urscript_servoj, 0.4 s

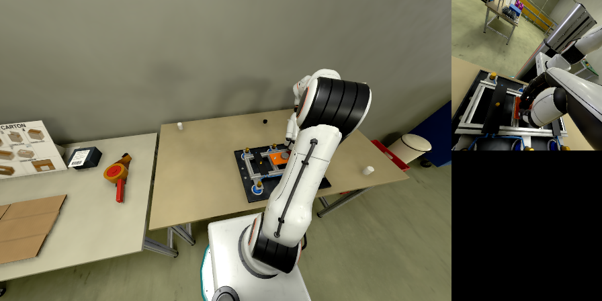R joints 32 27 91 -51 122 126, 414 -288 138, -1 -1 -100, -95 32 0, 21, tips 21 45 176, 34 87 178, 8 88 178, -14 58 81, -31 59 73. Torso joints 514. Base. Camera 17 140 726, 62 -12 -78, -19 -98 0
servoj([0.5609, 0.4629, 1.5862, -0.8899, 2.1339, 2.2016])
rq_move(215)
set_thumb([0.021, 0.045, 0.176])
set_index([0.034, 0.087, 0.178])
set_middle([0.008, 0.088, 0.178])
set_ring([-0.014, 0.058, 0.081])
set_little([-0.031, 0.059, 0.073])
set_torso([0.514])
set_base([0.000, 0.000, 0.0000])

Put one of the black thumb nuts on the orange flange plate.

servoj([0.5487, 0.4512, 1.6024, -0.9096, 2.1152, 2.1578])
rq_move(209)
set_thumb([0.021, 0.044, 0.176])
set_index([0.034, 0.089, 0.178])
set_middle([0.008, 0.091, 0.178])
set_ring([-0.014, 0.058, 0.082])
set_little([-0.031, 0.058, 0.075])
set_base([0.000, 0.000, -0.0001])
